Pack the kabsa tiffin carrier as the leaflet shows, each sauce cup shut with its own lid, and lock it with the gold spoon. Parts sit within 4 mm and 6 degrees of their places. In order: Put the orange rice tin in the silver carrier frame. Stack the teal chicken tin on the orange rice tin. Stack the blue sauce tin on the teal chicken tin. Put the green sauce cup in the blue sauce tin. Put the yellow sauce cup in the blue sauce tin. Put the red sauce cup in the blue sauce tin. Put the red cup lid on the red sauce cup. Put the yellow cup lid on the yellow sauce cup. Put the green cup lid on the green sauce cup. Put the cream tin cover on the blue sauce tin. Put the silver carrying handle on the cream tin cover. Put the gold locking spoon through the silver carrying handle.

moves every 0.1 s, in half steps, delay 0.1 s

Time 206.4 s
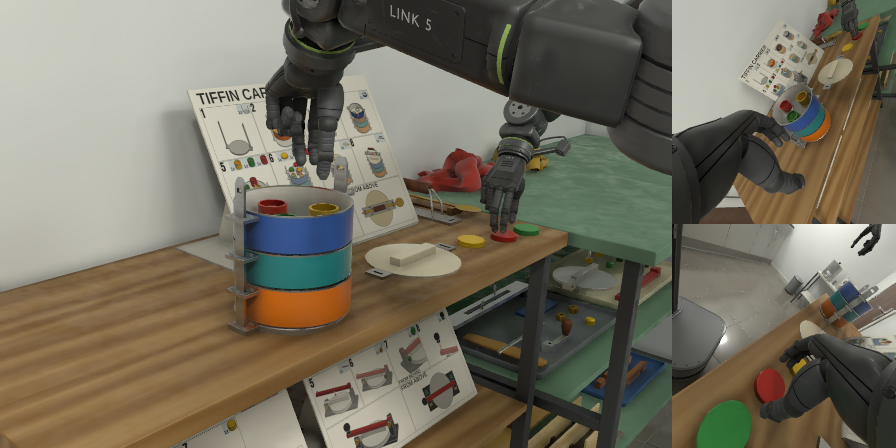C517 R579594571499600499450498414058t513504605i520574605m505575606r491534556l482533550e642500593 L497539432500600499529499404046t513490605i520431605m506431605r492466556l482467550e556510362

R502500498
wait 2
R502500498
R502502498
R502504498
R500508500
R500510500
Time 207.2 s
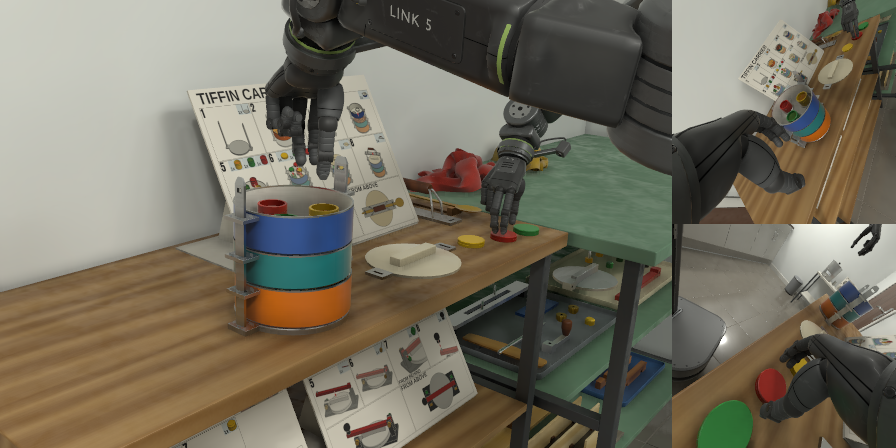C517 R579595571499600498450498414058t513504605i520574605m505575606r491534556l482533550e642500593 L497539432500600499529499404046t513490605i520431605m506431605r492466556l482467550e556510362

R500512500
R502512500
R502512500
R502512498
